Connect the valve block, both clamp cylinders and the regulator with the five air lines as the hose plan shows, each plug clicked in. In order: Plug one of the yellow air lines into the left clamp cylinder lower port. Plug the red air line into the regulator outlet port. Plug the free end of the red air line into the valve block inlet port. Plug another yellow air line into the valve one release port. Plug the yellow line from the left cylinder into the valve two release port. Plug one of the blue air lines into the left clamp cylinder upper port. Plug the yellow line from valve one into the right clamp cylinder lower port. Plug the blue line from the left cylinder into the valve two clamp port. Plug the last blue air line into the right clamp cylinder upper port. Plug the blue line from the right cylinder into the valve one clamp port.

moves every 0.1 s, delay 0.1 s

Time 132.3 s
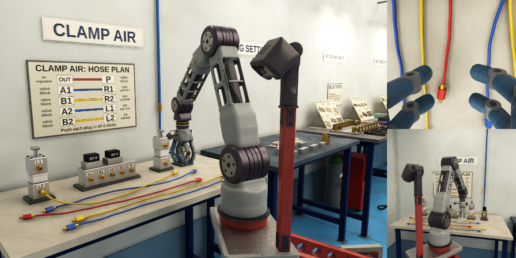C509 R493587599501600502430500571040t519472647i518528646m482528646r482472646e525464533

R526522515500509499500
R514524508500505499500
R506521503
R501512501501501499500
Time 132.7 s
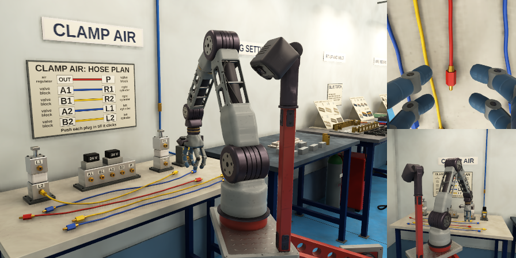C509 R503596605502600501439500579040t519472647i518528646m482528646r482472646e527467541

hold
hold
R500500500
R500502500t500502500i500499500m500499500r500501500
R500509499500501500500t500505500i500496500m500496500r500504500
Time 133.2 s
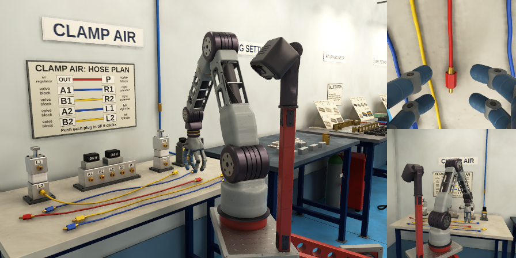C509 R503598605503600502440500580040t519472647i518528646m482528646r482472646e526468542

R500517499499502501500
R499522499t500505500i500496500m500496500r500504500
R500524499500501500500t500505500i500496500m500496500r500504500
R500521499500501500500t500505500i500496500m500496500r500504500
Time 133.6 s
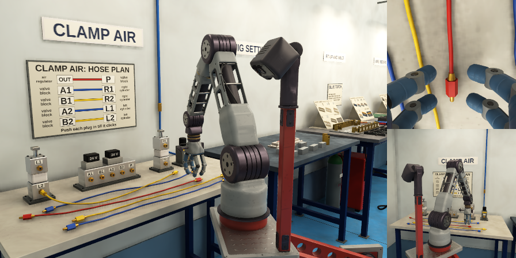C509 R503604605502600501441500581032t519477646i518525646m482524646r482475646e524470547

R500515500t500505500i500496500m500496500r500504500
R500509500t500505500i500496500m500496500r500504500
R500505501t500505500i500496500m500496500r500504500
R500502500t500505500i500496500m500496500r500504500
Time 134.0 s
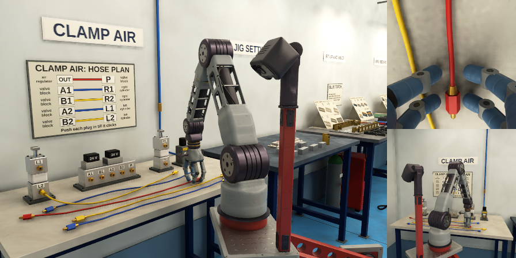C509 R503611604502600501442500581021t519484646i518520646m482520646r482480646e522473551

R500501500t500505500i500496500m500496500r500504500
Rt500505500i500496500m500496500r500504500
Rt500505500i500496500m500496500r500504500
Rt500505500i500496500m500501500r500499500
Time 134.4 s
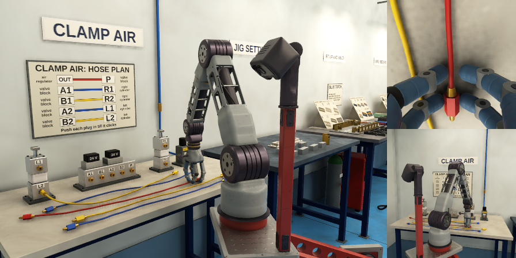C509 R503612604502600501442500581010t519490647i518516646m482516646r482484646e522473552

Rt500505500i500496500
Rt500505500i500496501
Rt500506500i500495500
Rt500507499i500494500
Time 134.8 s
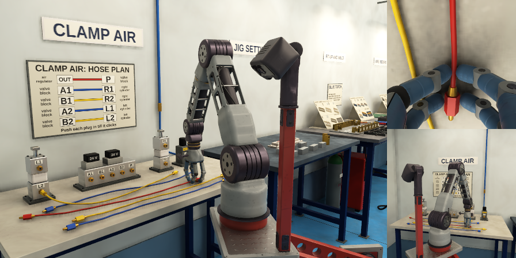C509 R503612604502600501442500581004t519493647i518513647m482517647r482483646e522473552

Rt500504498i500496499m500498500r500501500
Rt500517491i500477489m500479492r500521492
Rt500529481i500461474m500462478r500537479
Rt500537473i500452462m500454467r500545468
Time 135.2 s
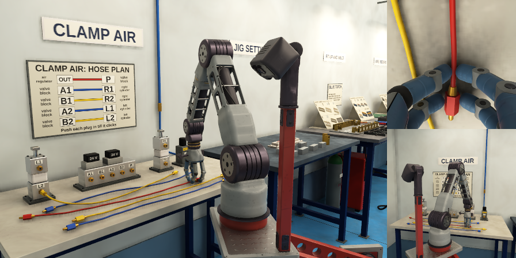C509 R503612604502600501442500581003t519494648i518512648m482515646r482485646e522473552

hold
Rm500456468
R499500500i500453463
R499492500
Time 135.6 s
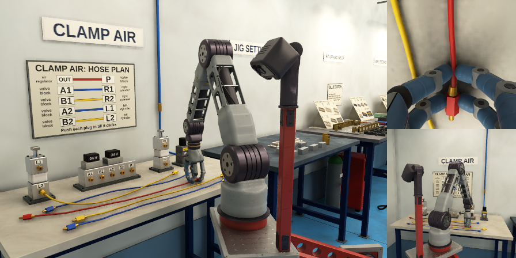C509 R503612604502600501442500581001t519494648i518512647m482514646r482487645e522473552

R500481501
R501465505500497500500
R502456511500490500500
R504460525500477500500
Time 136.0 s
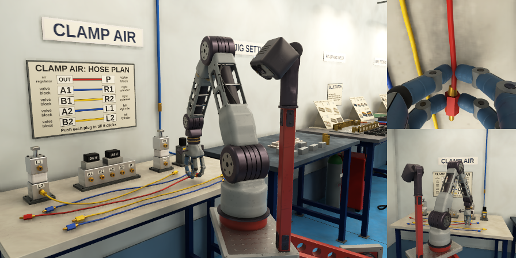C509 R503603605502600501440500580001t519494648i518512647m482514646r482487645e524470547

R506472540500465500500
R507486548499460500500
R507495548499458500500
R507500548500457500500
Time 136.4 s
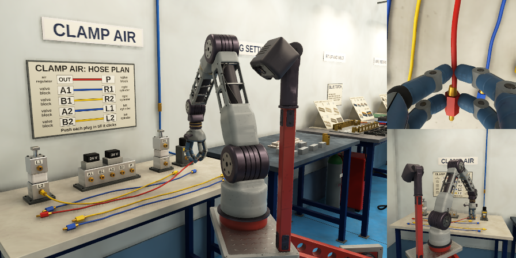C509 R505590620501600501411500545001t519494648i518512647m482514646r482487645e527470548

R508500548500458500500
R507501548500458500500
R507502548500458500500
R505505547500460500500
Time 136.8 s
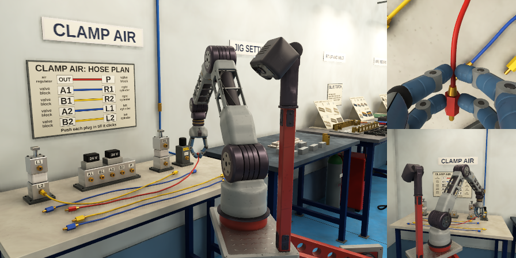C509 R509590641500600500401500483001t519494648i518512647m482514646r482487645e527479563

R503510545500463500500
R498518539500471500500
R495524531501480499500
R494524520501489499500
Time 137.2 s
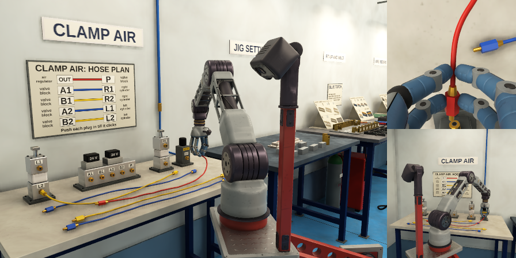C509 R510595661500600499424499435001t519494648i518512647m482514646r482487645e527492578

R494519511501496500500
R496511505
hold
hold
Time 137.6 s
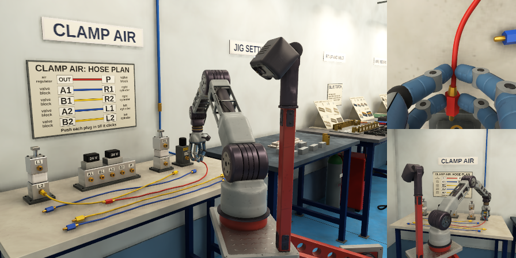C509 R508603667500600499431500428001t519494648i518512647m482514646r482487645e525500584

hold
R497499499
R494499498499500499500
R494499499
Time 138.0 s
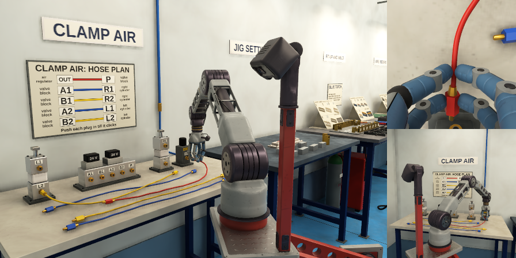C509 R507602667501600500431500428001t519494648i518512647m482514646r482487645e524500583

R494500501
R495500504
R495500505
R496500505
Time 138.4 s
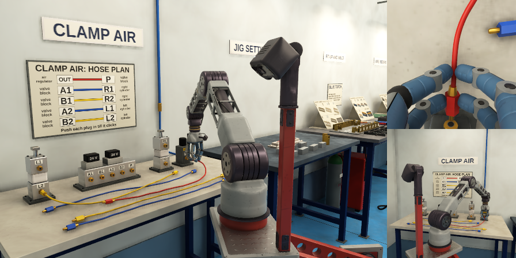C509 R504602667501600499431500428001t519494648i518512647m482514646r482487645e523501584

R495500504
R496500504
R496500504
R496500505
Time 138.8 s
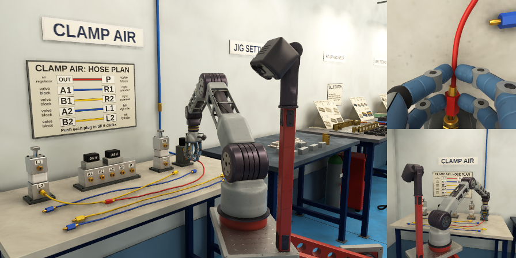C509 R503602669501600499430500428001t519494648i518512647m482514646r482487645e522503585

R495500505
R494499506
R494499506
R493500507
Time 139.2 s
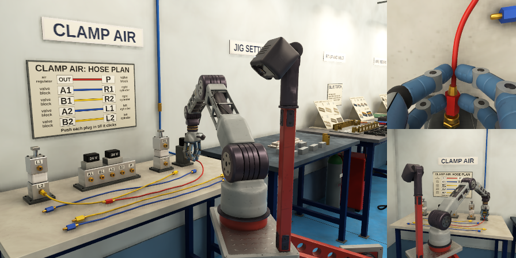C509 R502602670502600498430500428001t519494648i518512647m482514646r482487645e521505586

R493499508
R494499506
hold
hold
R497499502
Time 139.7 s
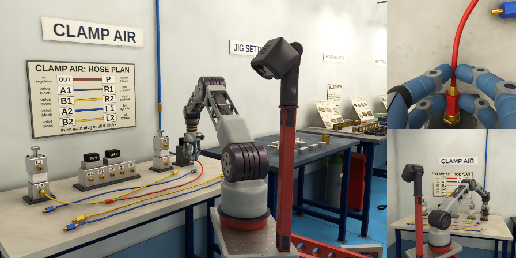C509 R501603671502600498431500428001t519494648i518512647m482514646r482487645e520506587

R499499500
R500499499
R501499499
R501499499
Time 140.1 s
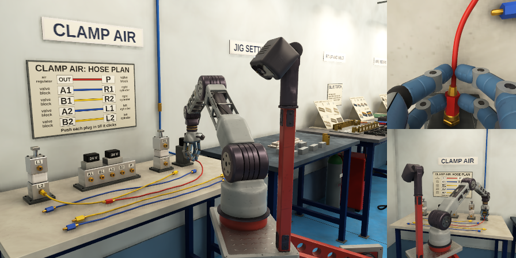C509 R501603671501600499431500428001t519494648i518512647m482514646r482487645e521505587

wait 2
Rt499532477i500456468m500460472r500539473
R500499500t499512490i500477486m500478488r500520489
Rt499487498i500505498m500504499r500495499
Rt499479499i500516500m500514501r500485501
Rt499477501i500520501m500516502r500484502
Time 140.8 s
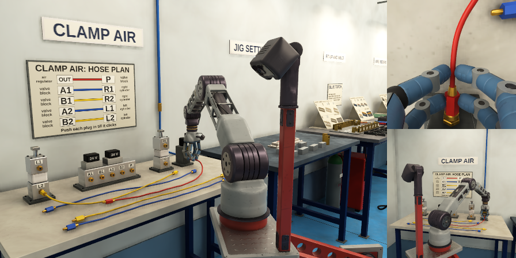C509 R501603671501600499430500428003t519492646i518511646m482514645r482485645e521505587

R500500500t500487501i500515501m500513501
Rt500497500i500506500m500505500r500496500
R500499499i500501500m500500499
R503492496i500499500m500499500
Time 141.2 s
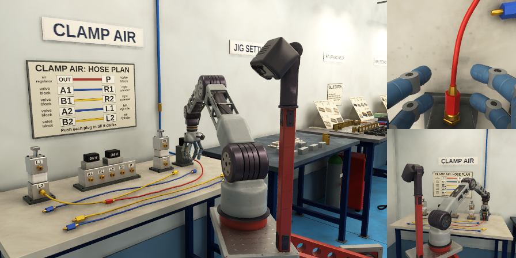C509 R501602671501600499431500428042t518471647i518529646m482529647r482471647e521505587

R506482491m500499500
R506470481500498500500
R501465470500495500500
R487472457500490500500
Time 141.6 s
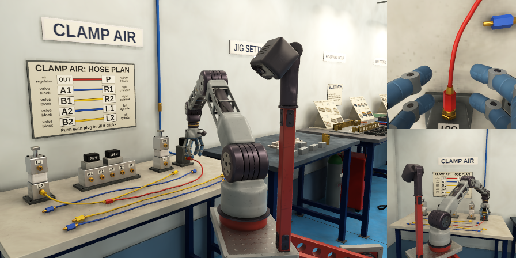C509 R503595667501600499431500427040t518472646i518528646m482528646r482472646e522498582

R473484446500485500500
R465492441500482501500
R462497442500482501500
R461500442499482501500
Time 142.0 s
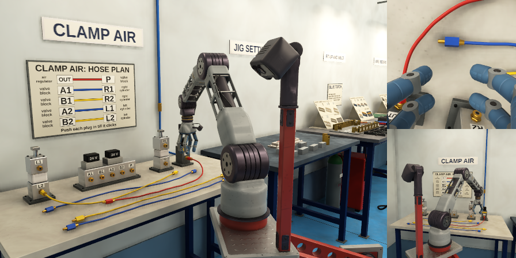C509 R493586645501600500448500415040t518472646i518528646m482528646r482472646e520482565

R461500442499482501500
R461499442500482501500
R460500442500482501500
R460500442499482501500
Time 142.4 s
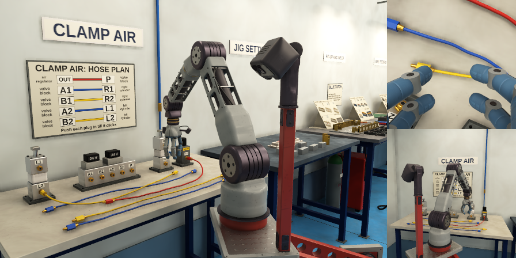C509 R476586620500600501473500404040t518472646i518528646m482528646r482472646e515474550

R461500442499482501500
R461499442500481501500
R461499442500481501500
R461500442499482501500
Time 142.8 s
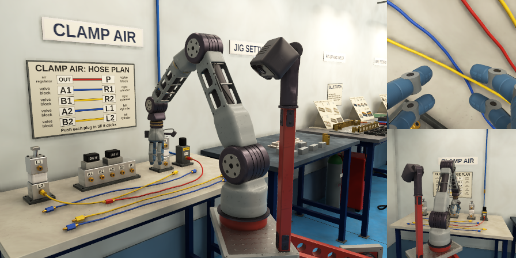C509 R458586594499600501501501400040t518472646i518528646m482528646r482472646e510469536

R461500443499482501500
R460500443499482501500
R461500443499482501500
R464502447499483501500
